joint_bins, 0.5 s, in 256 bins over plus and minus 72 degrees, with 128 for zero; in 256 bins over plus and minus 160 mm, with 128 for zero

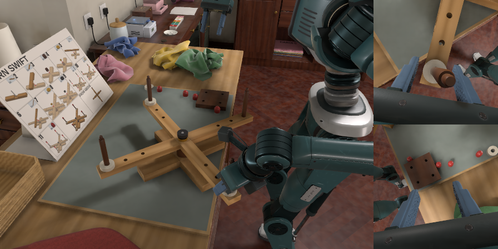R joints 79 67 -74 117 102 -70 152, 423 -192 252, 13 48 -87, 97 -23 1, 54. L joints 119 125 -130 121 -91 64 -48, 281 427 108, 35 -34 -87, -69 -72 0, 54. Torso joints 479. Base. Camera 272 927 645, 17 -79 -59, -98 -21 0

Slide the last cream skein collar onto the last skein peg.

123 117 124 115 118 135 134 140 127 129 142 133 133 139 133 125 128 128 128 128
